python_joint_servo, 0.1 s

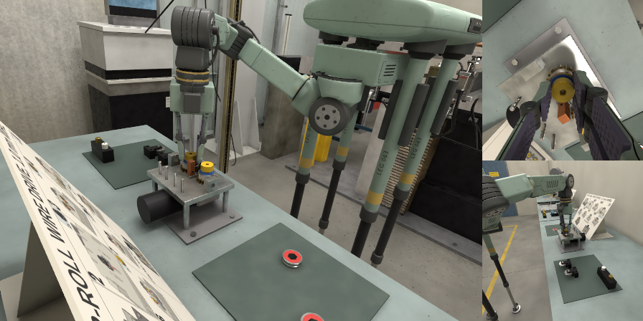R joints 68 116 -77 110 -62 93 166, 655 -52 125, 0 -1 -100, -86 51 -1, 24. Torso joints 618. Base. Camera 958 459 390, -60 -68 -43, -77 63 9
arm.servo_j([1.179, 2.016, -1.349, 1.913, -1.085, 1.618, 2.902])
arm.gripper.move(0.024)
torso.move(0.618)
base.move(0.000, 0.000, 0.000)

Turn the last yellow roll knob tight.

arm.servo_j([1.180, 2.017, -1.348, 1.917, -1.084, 1.617, 2.905])
arm.gripper.move(0.039)
